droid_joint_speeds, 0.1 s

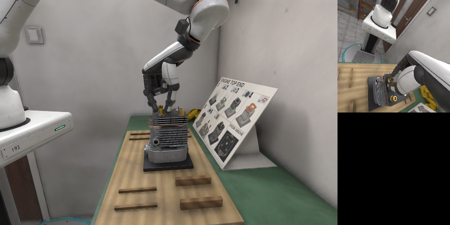R joints -7 37 76 -120 -123 68, 565 109 1009, 1 1 -100, -93 36 -1, 8, tips 21 45 177, 22 88 178, 9 62 93, -14 59 82, -31 58 75. Torso joints 548. Base. Camera 686 -410 1144, -18 94 -28, 98 18 -1

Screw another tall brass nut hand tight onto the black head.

[-0.37, 0.09, -0.14, -0.57, -0.47, -1.06, 0.94, 0.000, 0.000, 0.000, -0.011, 0.004, 0.001, -0.010, 0.014, -0.014, 0.001, 0.019, 0.033, 0.001, -0.003, 0.011, 0.000, 0.000, 0.000, 0.00]
